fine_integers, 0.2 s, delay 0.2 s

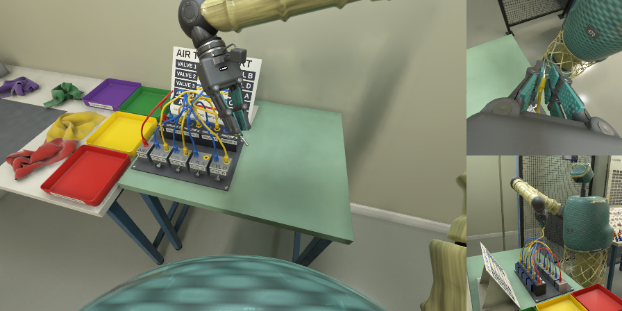R 498 -1 1128, -56 -35 -75, -52 86 0, 13. Camera 128 1 1449, 65 1 -76, 2 -100 0
49787,-114,112782,6526,-23459,2523,1298

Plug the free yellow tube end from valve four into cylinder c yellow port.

50571,2747,114864,3662,-24501,1312,0
